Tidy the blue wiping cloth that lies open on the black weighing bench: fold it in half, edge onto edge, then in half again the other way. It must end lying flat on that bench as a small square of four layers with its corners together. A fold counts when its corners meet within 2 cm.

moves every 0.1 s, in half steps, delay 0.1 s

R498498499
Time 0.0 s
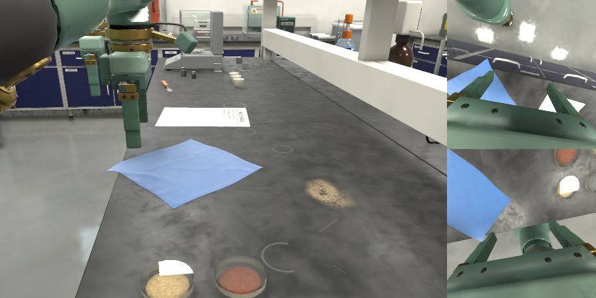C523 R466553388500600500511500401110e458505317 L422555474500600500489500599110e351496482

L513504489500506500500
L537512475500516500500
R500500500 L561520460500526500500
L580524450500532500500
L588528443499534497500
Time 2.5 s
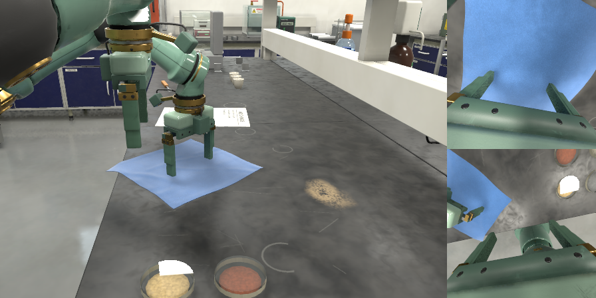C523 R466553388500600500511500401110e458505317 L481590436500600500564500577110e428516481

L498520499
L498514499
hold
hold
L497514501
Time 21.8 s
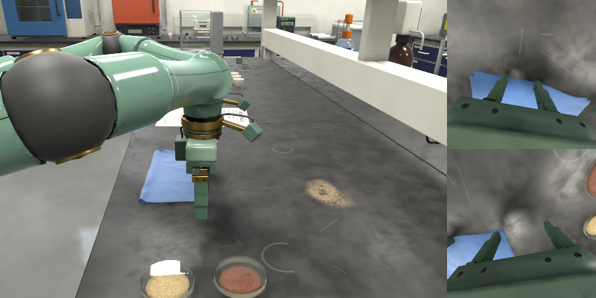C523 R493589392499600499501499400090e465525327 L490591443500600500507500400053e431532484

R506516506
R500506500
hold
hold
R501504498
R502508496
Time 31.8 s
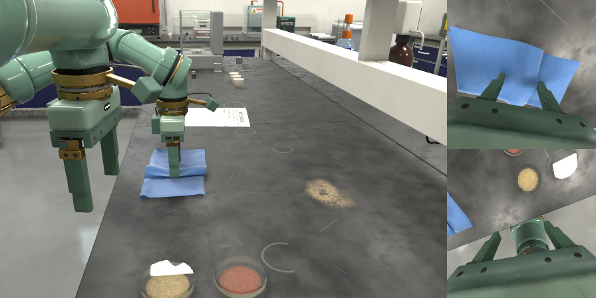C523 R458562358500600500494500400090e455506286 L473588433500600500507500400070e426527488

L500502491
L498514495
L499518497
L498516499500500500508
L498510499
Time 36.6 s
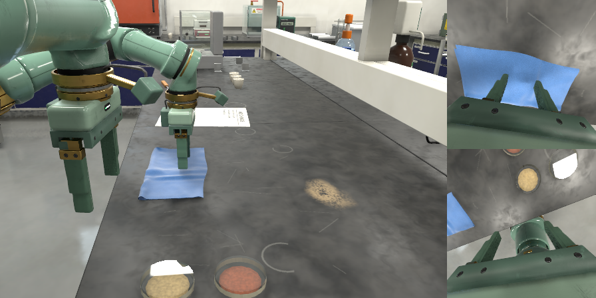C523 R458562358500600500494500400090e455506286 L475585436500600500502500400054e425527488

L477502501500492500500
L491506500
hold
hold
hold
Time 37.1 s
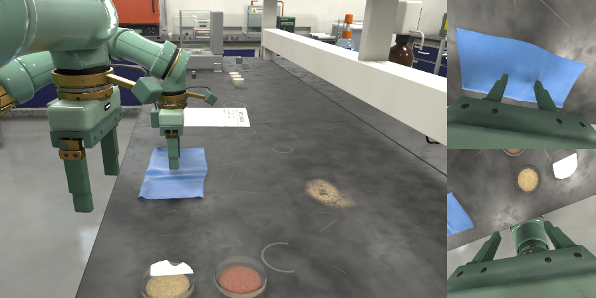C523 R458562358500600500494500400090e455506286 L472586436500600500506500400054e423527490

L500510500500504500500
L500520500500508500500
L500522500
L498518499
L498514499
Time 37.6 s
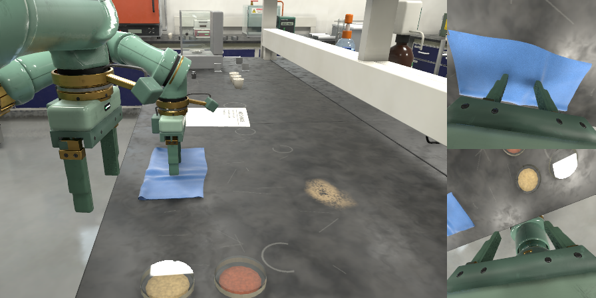C523 R458562358500600500494500400090e455506286 L472591436500600500503500400054e424530490

L498510499
hold
L498506499499500502490
L498506499499500502490
L497504501500502500490
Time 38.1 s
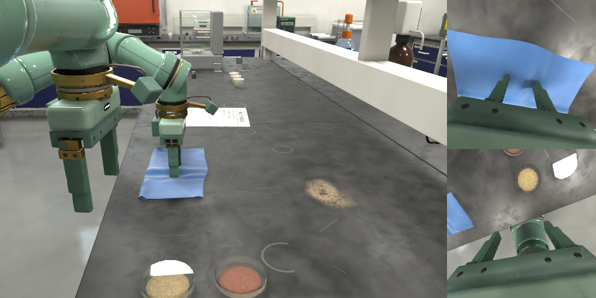C523 R458562358500600500494500400090e455506286 L472591436500600500502500400045e424530490

L497504501500500500490
L500504500500500500490
L500504500500500500490
L500504500500500500490
L497504501499500502490
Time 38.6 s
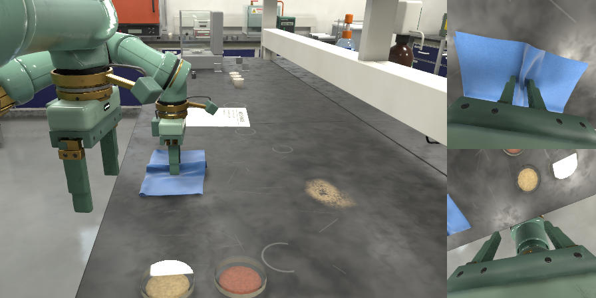C523 R458562358500600500494500400090e455506286 L472591436500600500502500400021e424530490

L497504501499500502490
L498504499500500500492
L500504500500500500495
hold
hold
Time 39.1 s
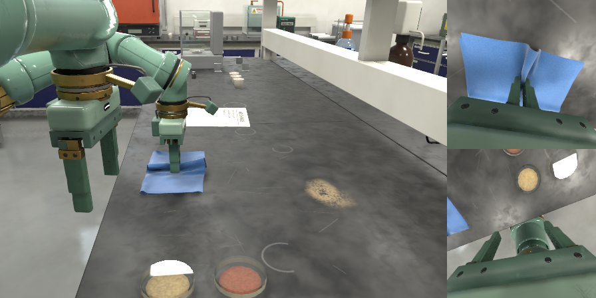C523 R458562358500600500494500400090e455506286 L472591436500600500502500400007e424530490

L498498499
L498492499
L500488500
L500486500
L498490499
hold
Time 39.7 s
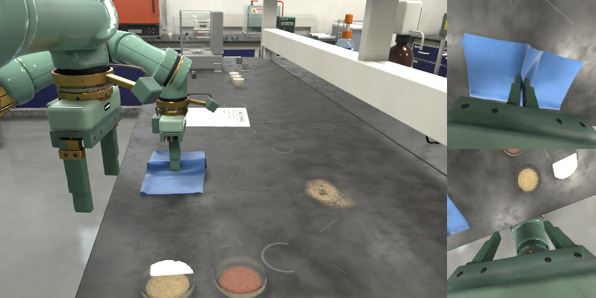C523 R458562358500600500494500400090e455506286 L472589436500600500502500400007e424528489

hold
L499504502
L500510500500500500513
L499508497
L498502495
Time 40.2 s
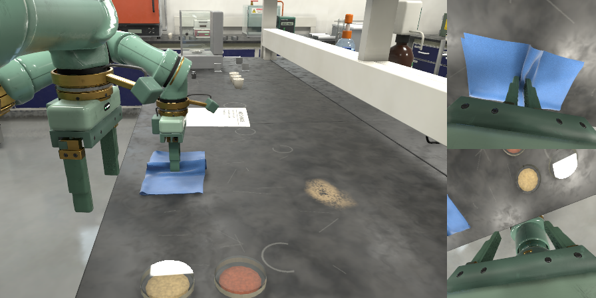C523 R458562358500600500494500400090e455506286 L472591436500600500502500400020e424529489

hold
L498500499
L500506500e501512503
L498510499
L497508501
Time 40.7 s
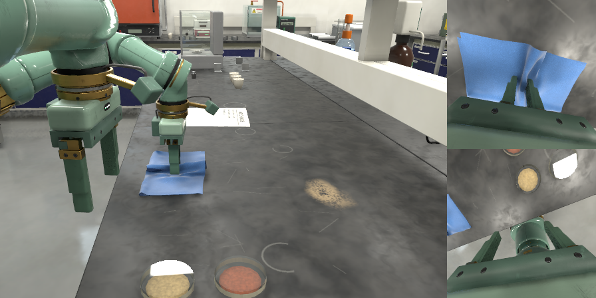C523 R458562358500600500494500400090e455506286 L472591436500600500502500400020e424530489

L499506502500500500490
hold
L497506501500500500490
L498506499500500500495
L498506499500500500495
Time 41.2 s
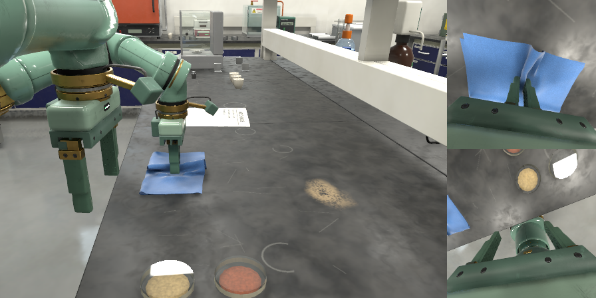C523 R458562358500600500494500400090e455506286 L472591436500600500502500400007e424530489

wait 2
L499498502
L499490502
L498486499500498500500
L498484499
hold
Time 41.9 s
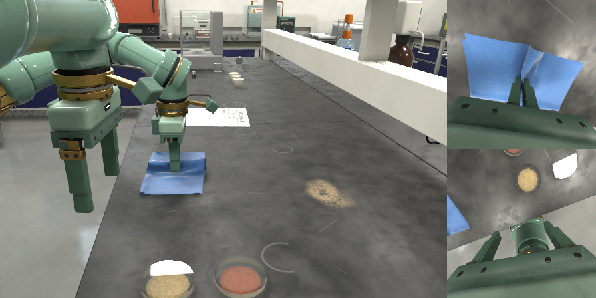C523 R458562358500600500494500400090e455506286 L472590436500600500503500400006e424529489

hold
hold
hold
L498506499
L498512499
L498514499
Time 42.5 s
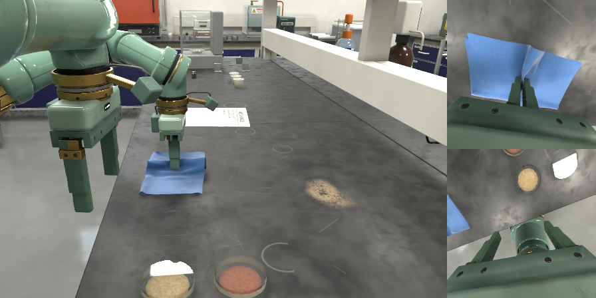C523 R458562358500600500494500400090e455506286 L472590436500600500503500400006e424529489

L498512499500500500514
L500508500500502500500
L499506502500502500515
hold
L497504501500498500515
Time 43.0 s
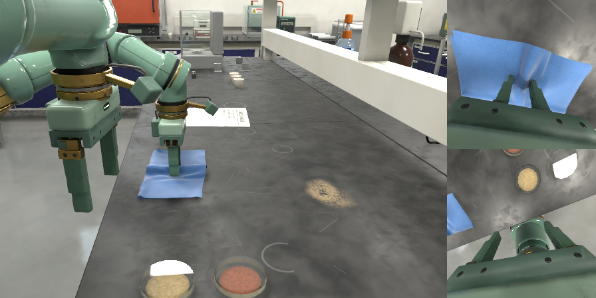C523 R458562358500600500494500400090e455506286 L472591436500600500502500400035e424530489

hold
L499506502499500502500
hold
L500502500
L500488500
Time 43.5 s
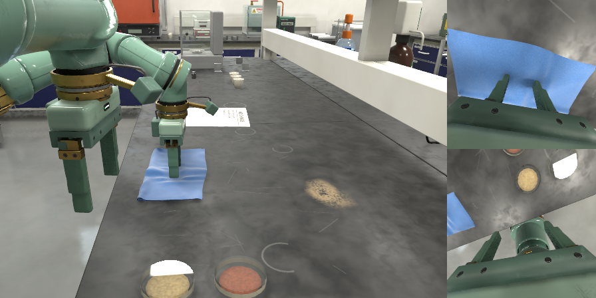C523 R458562358500600500494500400090e455506286 L472591436500600500502500400050e424530489

L497472501
L498474499
hold
hold
hold
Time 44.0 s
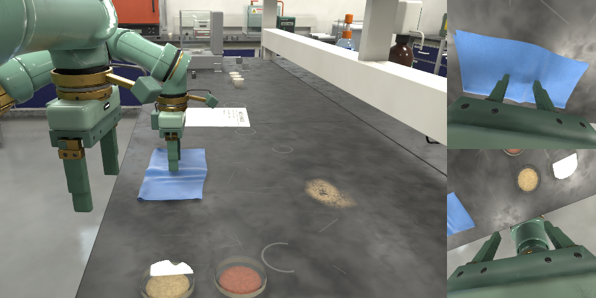C523 R458562358500600500494500400090e455506286 L472588436500600500502500400050e424527489

L498504495500496500492
L499508490500492500500
L499514493e508514498
L499516497e504514502
L499516502e502510501
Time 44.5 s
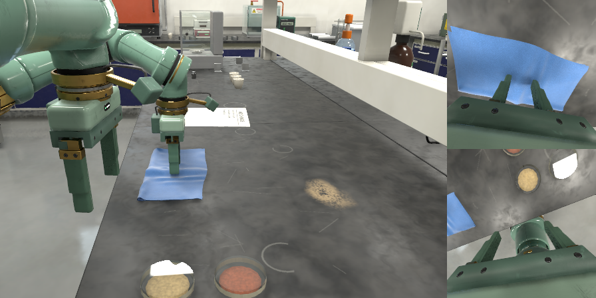C523 R458562358500600500494500400090e455506286 L472590434499600500506500400042e425529489

L500510500
L498506499
L498506499500500500490
hold
L498506499500500500490
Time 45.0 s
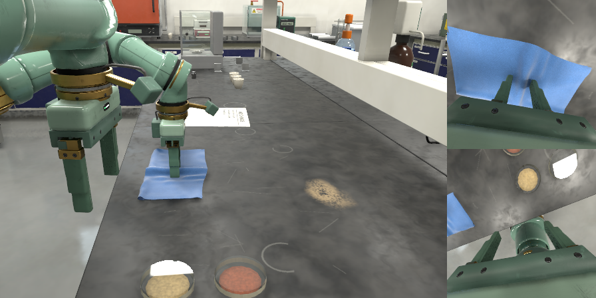C523 R458562358500600500494500400090e455506286 L473591434500600500506500400032e425530489

L498506499500500500490
L497506501500500500490
L497506501500500500490
L500506500500500500494
L500506500499500502494
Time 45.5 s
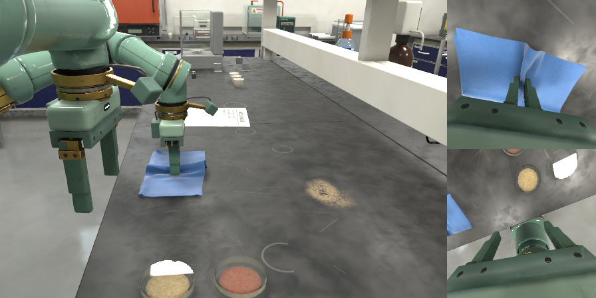C523 R458562358500600500494500400090e455506286 L473591434500600500506500400004e425530489

hold
hold
L497504501
L497498501
L500492500
L500486500
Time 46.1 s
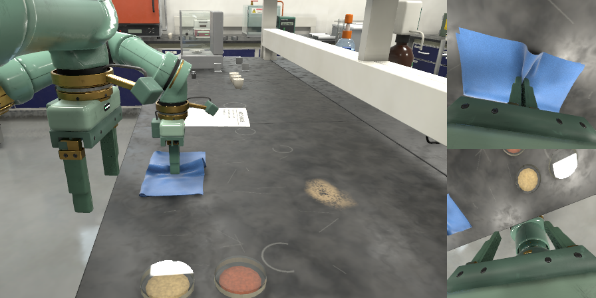C523 R458563358500600500494500400090e455506286 L472591434500600500506500400004e425529488

L498484499
hold
hold
hold
L499482497
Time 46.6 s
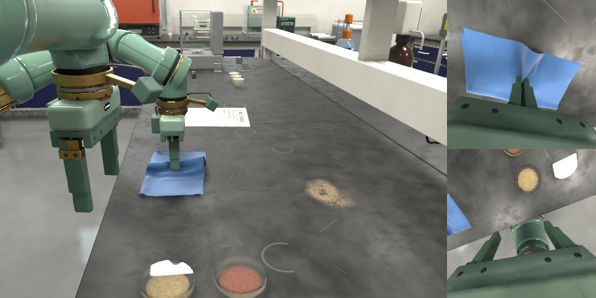C523 R458562358500600500494500400090e455506286 L473589434500600500506500400004e425528488

L499466497
L500460496
L500464496
L500470496e499490497
L498476495
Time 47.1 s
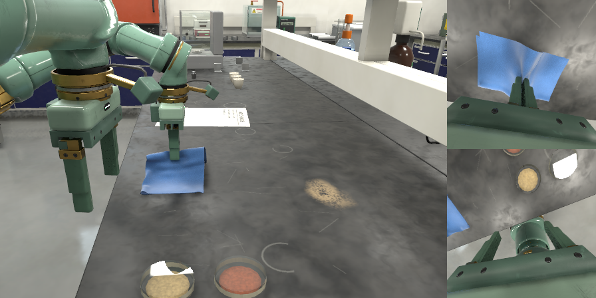C523 R458562358500600500494500400090e455506286 L473581434500600500506500400004e424523487

hold
L498494499
hold
hold
L499484497
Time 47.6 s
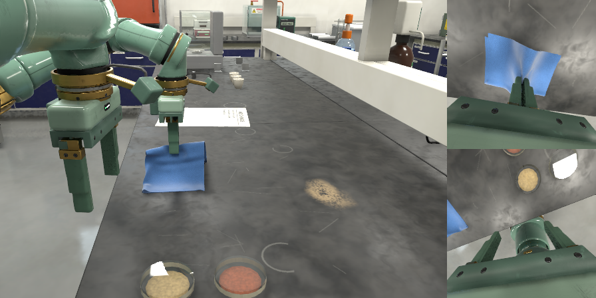C523 R458562358500600500494500400090e455506286 L472578433499600500506500400004e424522487

L499466493
L500446484
L502432476
L502430462
L504440452e517462461
